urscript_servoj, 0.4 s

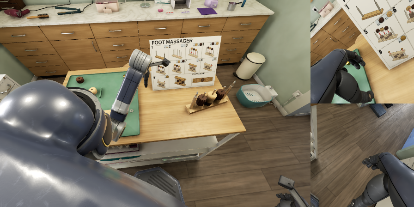R joints 35 -10 0 136 0 -100 0, 276 -329 939, -17 12 -98, 80 -56 -21, 96, tips 15 -12 123, 21 106 124, 4 106 125, -13 107 122, -28 104 102. L joints 43 29 -34 110 -4 -103 33, 470 357 1007, 0 0 -100, -73 -68 0, 62, tips 15 -9 124, 24 -85 125, 6 -86 125, -10 -40 66, -21 -39 59. Torso joints 647. Base. Head 33 56. Camera 92 40 1497, 47 31 -83, 55 -83 0
servoj([0.6178, -0.1814, -0.0018, 2.3674, 0.0014, -1.7495, 0.0000]) # right
rq_move(0) # right
set_thumb([0.015, -0.012, 0.123]) # right
set_index([0.021, 0.106, 0.124]) # right
set_middle([0.004, 0.106, 0.125]) # right
set_ring([-0.013, 0.107, 0.122]) # right
set_little([-0.028, 0.104, 0.102]) # right
servoj([0.7587, 0.5100, -0.6015, 1.9245, -0.0697, -1.8059, 0.5738]) # left
rq_move(91) # left
set_thumb([0.015, -0.009, 0.124]) # left
set_index([0.024, -0.085, 0.125]) # left
set_middle([0.006, -0.086, 0.125]) # left
set_ring([-0.010, -0.040, 0.066]) # left
set_little([-0.021, -0.039, 0.059]) # left
set_torso([0.647])
set_base([0.000, 0.000, 0.0000])
set_head([0.5843, 0.9695])

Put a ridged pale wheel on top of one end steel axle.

servoj([0.6172, -0.1811, -0.0025, 2.3667, 0.0002, -1.7490, 0.0008]) # right
servoj([0.9617, 0.4322, -0.4979, 1.9327, -0.0406, -1.7155, 0.3858]) # left
rq_move(88) # left
set_thumb([0.015, -0.008, 0.124]) # left
set_middle([0.006, -0.085, 0.125]) # left
set_base([0.000, 0.000, -0.0005])
set_head([0.5832, 0.9695])
